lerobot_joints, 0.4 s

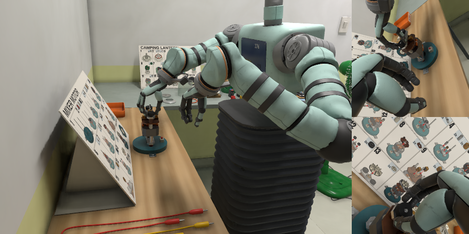R joints 73 15 -57 97 72 -126 121, 493 67 146, 0 0 -100, 100 0 0, 24, tips 12 20 105, 20 57 105, 5 57 105. L joints 24 60 2 125 119 -102 14, 401 258 187, 0 -1 -100, -47 88 -1, 20, tips 13 -23 104, 21 -56 106, 6 -56 106. Torso joints 229. Base. Camera 594 889 452, -21 -91 -36, -98 21 4
{"right_j1.pos": 72.8, "right_j2.pos": 14.8, "right_j3.pos": -56.6, "right_j4.pos": 96.5, "right_j5.pos": 72.3, "right_j6.pos": -126.1, "right_j7.pos": 121.1, "right_grip.pos": 30, "right_thumb_x.pos": 11.9, "right_thumb_y.pos": 20.5, "right_thumb_z.pos": 104.7, "right_index_x.pos": 19.8, "right_index_y.pos": 57.1, "right_index_z.pos": 105.5, "right_middle_x.pos": 5.3, "right_middle_y.pos": 57.0, "right_middle_z.pos": 105.1, "left_j1.pos": 23.6, "left_j2.pos": 60.3, "left_j3.pos": 1.9, "left_j4.pos": 125.1, "left_j5.pos": 118.8, "left_j6.pos": -102.1, "left_j7.pos": 14.0, "left_grip.pos": 24, "left_thumb_x.pos": 12.7, "left_thumb_y.pos": -23.4, "left_thumb_z.pos": 104.4, "left_index_x.pos": 20.5, "left_index_y.pos": -55.5, "left_index_z.pos": 105.7, "left_middle_x.pos": 5.8, "left_middle_y.pos": -55.5, "left_middle_z.pos": 105.6, "t1.pos": 229.3, "forward.pos": 0.0, "left.pos": 0.0, "turn_left.pos": 0.0}

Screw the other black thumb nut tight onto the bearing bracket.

{"right_j1.pos": 72.7, "right_j2.pos": 14.8, "right_j3.pos": -56.6, "right_j4.pos": 96.6, "right_j5.pos": 72.3, "right_j6.pos": -126.2, "right_j7.pos": 121.3, "right_grip.pos": 32, "right_thumb_x.pos": 12.7, "right_thumb_y.pos": 19.4, "right_thumb_z.pos": 104.8, "right_index_x.pos": 19.9, "right_index_y.pos": 60.1, "right_index_z.pos": 105.5, "right_middle_x.pos": 5.3, "right_middle_y.pos": 60.3, "right_middle_z.pos": 105.0, "left_j1.pos": 23.7, "left_j2.pos": 60.3, "left_j3.pos": 1.9, "left_j4.pos": 125.2, "left_j5.pos": 118.8, "left_j6.pos": -102.1, "left_j7.pos": 14.1, "left_grip.pos": 25, "left_thumb_x.pos": 12.8, "left_thumb_y.pos": -23.5, "left_thumb_z.pos": 104.5, "left_index_x.pos": 20.5, "left_index_y.pos": -55.6, "left_index_z.pos": 105.7, "left_middle_x.pos": 5.8, "left_middle_y.pos": -55.4, "left_middle_z.pos": 105.6, "t1.pos": 229.3, "forward.pos": 0.0, "left.pos": -0.1, "turn_left.pos": 0.0}
